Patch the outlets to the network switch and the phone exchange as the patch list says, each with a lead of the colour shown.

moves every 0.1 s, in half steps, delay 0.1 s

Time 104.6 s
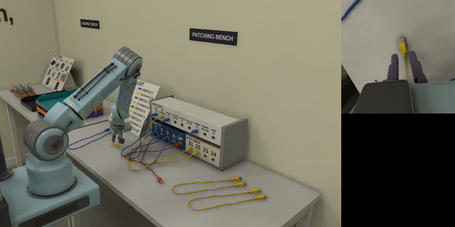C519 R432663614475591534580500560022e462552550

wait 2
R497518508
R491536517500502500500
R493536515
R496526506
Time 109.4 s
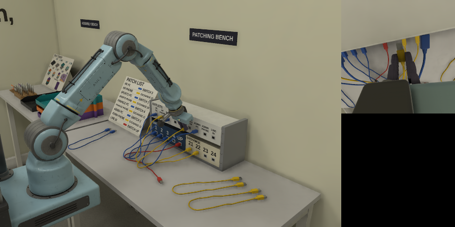C519 R519636589532591527566500424014e460534533

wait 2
R498502502
R498504502
R500506504
R502504504
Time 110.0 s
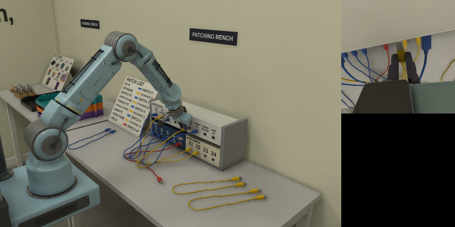C519 R519636589532591528566500425014e460534533

R506502506
R509502507
R515502511e514512499
R517502515
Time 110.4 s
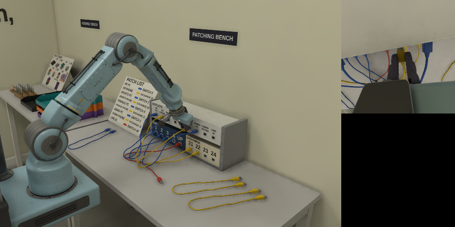C519 R520637590532591527565500424014e461536533

R521504517
R515504513
R511504509
R509504507
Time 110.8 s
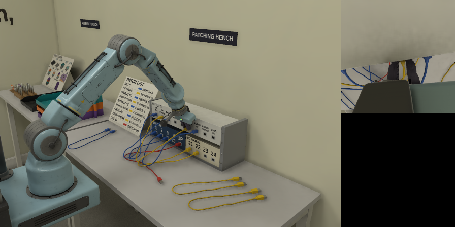C519 R522637592531591527565500424014e463537534

R504504504
R500504500
hold
hold
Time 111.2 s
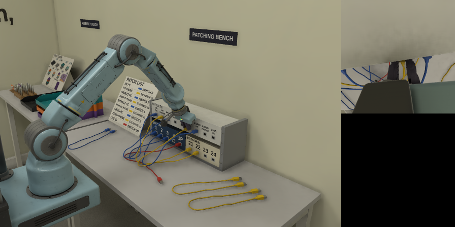C519 R522637592532591528566500425014e462537534

R498504500500500500515
R498504500500500500508
hold
hold
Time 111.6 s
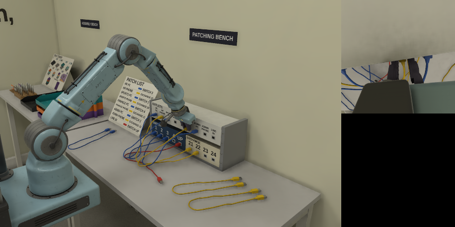C519 R522637592532591528566500424022e462537534

R500498500
R498496502
R496492502
R492472497
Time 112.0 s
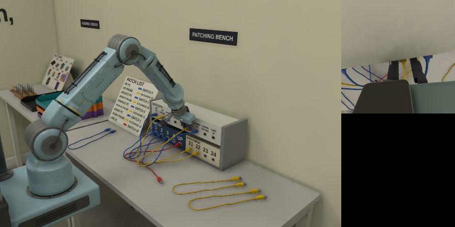C519 R521636592532591528566500424022e462537534

R493450486500502500500
R514446471502510498500
R537460455504516496500
R554498442502516496500
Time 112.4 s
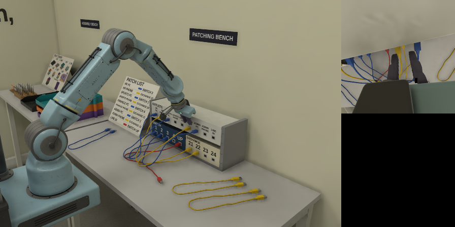C519 R524626586535590527560500420022e459531529

R561530433502516496500
R559550434502516496500
R557550434504516496500
R557550432504518496500
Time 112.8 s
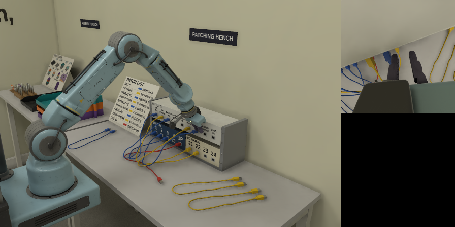C519 R538635571541588523550500413022e467535525

R559550432502518496500
R559550434502516494500
R560552436502516494500
R560552436502518496500
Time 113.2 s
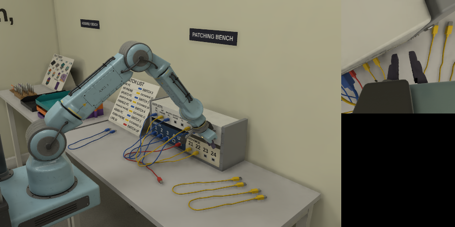C519 R551646556547586519538499408022e475544523

R560552436502518496500
R560552438502516494500
R558552444504514494500
R547546451502514496500
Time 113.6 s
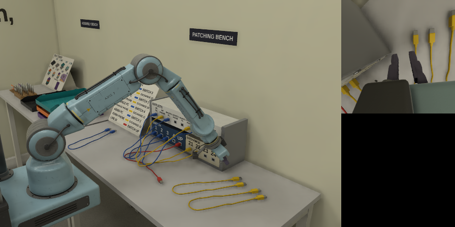C519 R564658543552584515527500404022e485555519

R531536462502514496500
R515520483
R506508494500504498500
hold
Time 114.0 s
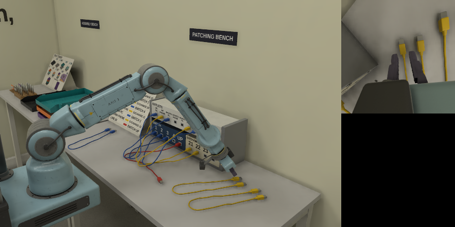C519 R569663537555583511520500402022e488560519

hold
R506520504
R514538505
R514540505
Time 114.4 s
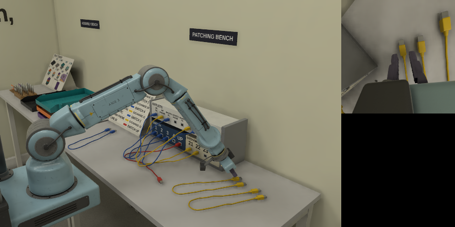C519 R570667538555583511520500402022e489564520

R508526501
R502514502
hold
hold
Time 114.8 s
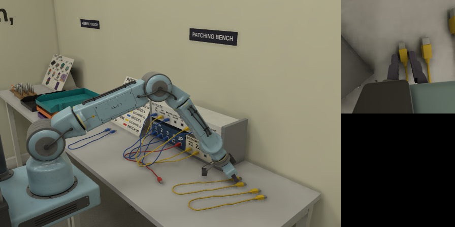C519 R571671539555583511520500402022e491568520

R500500500500498500486
hold
hold
hold
hold
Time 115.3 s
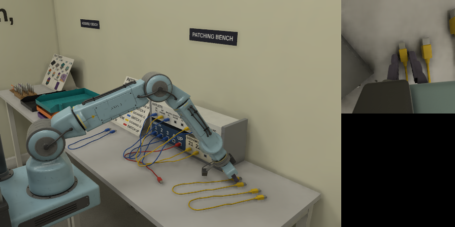C519 R571671539555583512521500402022e491567520

hold
hold
hold
hold
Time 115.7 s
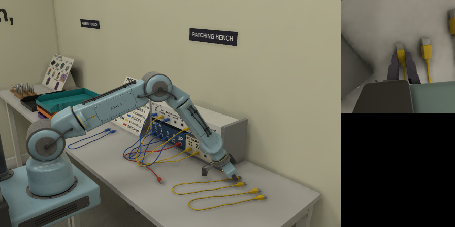C519 R571671539555583512521500402014e491567520

hold
R500496500
R496470500
R488444499
R457446491
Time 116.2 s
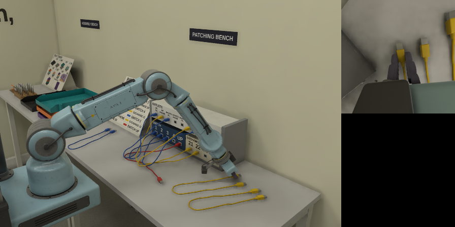C519 R570665539555583512521500402014e489562519

R425466483
R417480486
R426490497500496502500
R443498514498484502500
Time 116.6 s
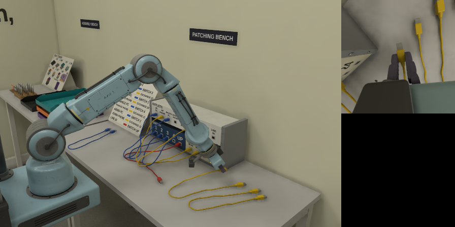C519 R554659537555583513522500402014e481550521

R458500527500472500500
R469502540500466500500
R469504548500464500500
R470504554500464500500
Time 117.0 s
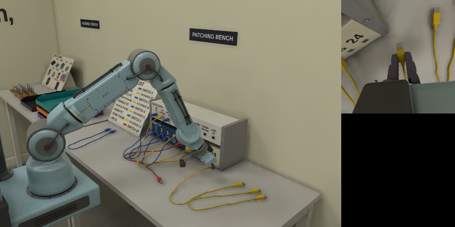C519 R545660545550583524544500410014e481547517

R472504554500464500500
R482510551502468500500
R493516545502476500500
R508518533500486502500
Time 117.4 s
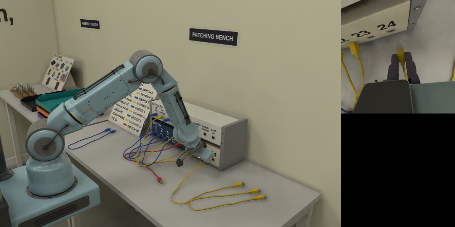C519 R541662556543583536564500423014e484550514

R516512523
R513506511
hold
hold
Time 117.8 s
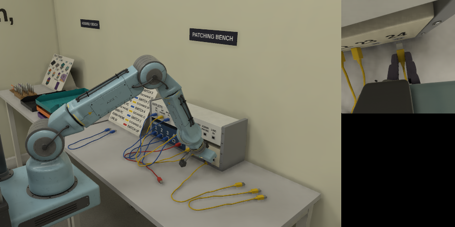C519 R544663559542583537566500425014e486553514

hold
R504498502
R508498505
R509500507
R511500509
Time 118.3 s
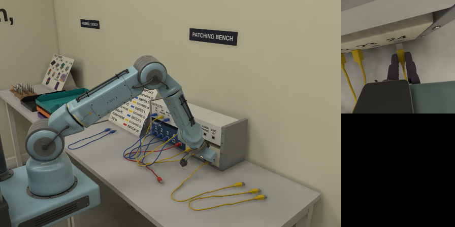C519 R545663560542583537566500425014e486554514

R515498511
R517496513
R519498515
R515498511
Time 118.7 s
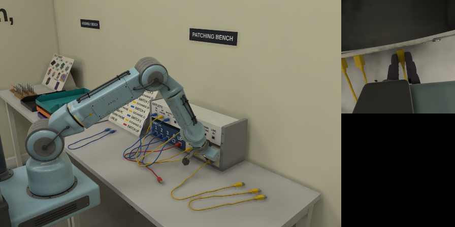C519 R547663562541584536565500424014e487555514

hold
hold
R502498502
R496498496
hold
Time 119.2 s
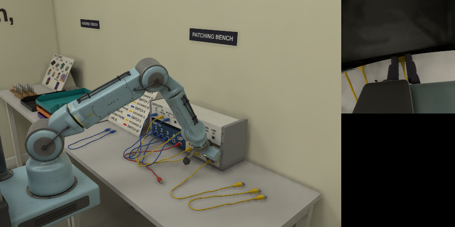C519 R548663562541584536566500424014e487555514

R496498494
hold
hold
R496498496500500500514
R496498496500500500508
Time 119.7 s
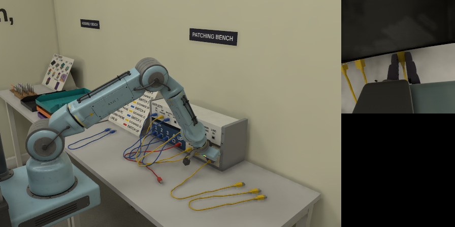C519 R548663562542583537566500425014e487555514

hold
hold
R498498500
R496498502
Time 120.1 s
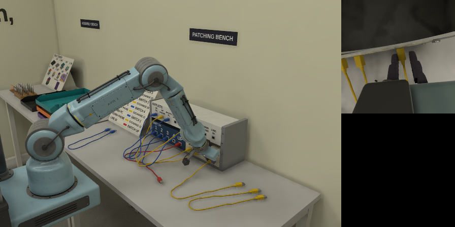C519 R547663562542583537566500425022e487555514

R492486497500502500500
R491468487
R504462474500506500500
R525476458500514500500
